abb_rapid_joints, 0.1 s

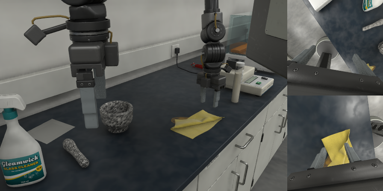R joints -17 101 -76 121 2 -19 57, 70 -558 872, -1 1 -100, -58 82 2, 54. L joints 120 -13 -121 95 -49 26 -161, 453 -59 1107, 0 0 -100, 0 -100 0, 110. Torso joints 858. Camera 381 339 1293, -3 -92 -39, -100 4 -1
T_ROB_R: MoveAbsJ [-17.0,101.0,-75.8,120.5,2.4,-19.1,56.5], vmax, fine, tool0;
T_ROB_R: g_MoveTo 54.1;
T_ROB_L: MoveAbsJ [119.7,-13.1,-121.3,95.3,-49.4,25.5,-160.5], vmax, fine, tool0;
T_ROB_L: g_MoveTo 110.0;
Set_torso [857.6];

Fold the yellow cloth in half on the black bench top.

T_ROB_R: MoveAbsJ [-12.6,100.8,-67.2,119.9,-10.8,-17.8,79.4], vmax, fine, tool0;
T_ROB_R: g_MoveTo 38.9;
T_ROB_L: MoveAbsJ [119.7,-13.2,-121.2,95.2,-49.4,25.6,-160.5], vmax, fine, tool0;
